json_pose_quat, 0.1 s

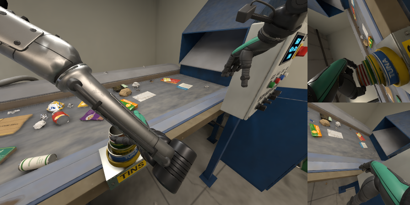R 536 -263 390, 0 0 -100, 100 0 0, 96, tips 15 -12 123, 21 106 124, 4 106 125, -13 107 122, -28 104 102. L 387 137 254, 18 93 -32, -98 16 -6, 33, tips 16 -20 124, 15 -91 126, 6 -45 63, -10 -43 56, -22 -42 51. Base. Camera 144 5 503, 87 6 -50, 6 -100 -1
{"right": {"position": [0.536, -0.263, 0.390], "rotation": [0.000, -0.707, -0.707, 0.000], "gripper": 0.096, "thumb": [0.015, -0.012, 0.123], "index": [0.021, 0.106, 0.124], "middle": [0.004, 0.106, 0.125], "ring": [-0.013, 0.107, 0.122], "little": [-0.028, 0.104, 0.102]}, "left": {"position": [0.387, 0.137, 0.254], "rotation": [0.463, -0.539, 0.607, 0.358], "gripper": 0.033, "thumb": [0.016, -0.020, 0.124], "index": [0.015, -0.091, 0.126], "middle": [0.006, -0.045, 0.063], "ring": [-0.010, -0.043, 0.056], "little": [-0.022, -0.042, 0.051]}, "base": [0.000, 0.000, 0.000]}

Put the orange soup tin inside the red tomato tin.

{"left": {"gripper": 0.018, "thumb": [0.017, -0.033, 0.122], "index": [0.016, -0.077, 0.127], "little": [-0.021, -0.041, 0.052]}}
